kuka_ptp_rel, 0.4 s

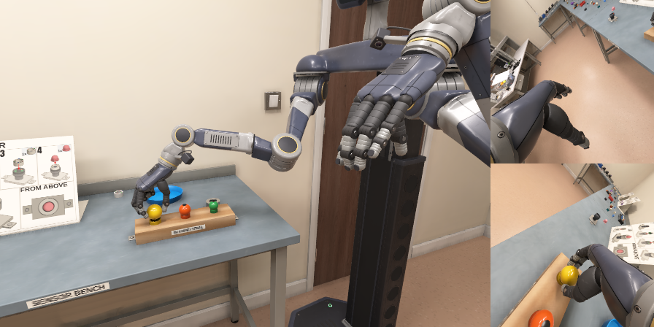R joints -31 57 61 65 -32 -65 -30, 665 -173 77, 0 -3 -100, 100 8 0, 38, tips 16 19 124, 24 72 125, 6 72 126, -10 43 56, -22 42 51. L joints 69 72 -34 116 71 -115 24, 396 337 333, 0 0 -100, -100 0 0, 96, tips 15 12 123, 21 -106 124, 4 -106 125, -13 -107 122, -28 -104 102. Torso joints 630. Base. Camera 737 610 439, -41 -86 -29, -90 43 -2

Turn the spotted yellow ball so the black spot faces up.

R: PTP_REL {A1 -3.00, A2 -2.16, A3 -4.66, A4 -0.36, A5 -7.87, A6 3.23, A7 1.73}
R: GRIP(23.5)
